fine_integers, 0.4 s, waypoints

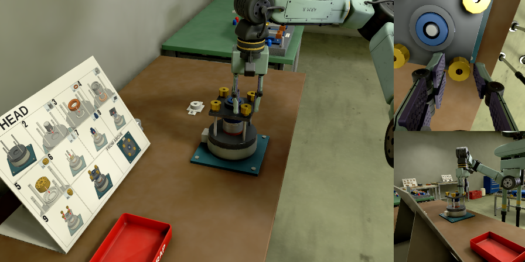R 603 -106 184, 0 0 -100, -98 -21 0, 36. Base. Camera 451 713 643, 28 -79 -55, -95 -32 -1
60281,-10606,18409,24404,-19779,19,3603,0,0,0

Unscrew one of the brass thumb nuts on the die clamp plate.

60276,-10635,18415,13337,-28415,-9,3607,-10,-10,-1
